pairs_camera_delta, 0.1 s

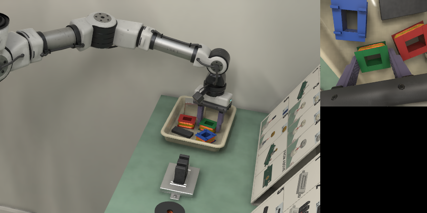R 156 58 1700, -7 86 51, -89 -29 36, 53. Camera 921, 7 -86 -51

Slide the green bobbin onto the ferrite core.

position x=+0 y=-5 z=-2 grip=-6
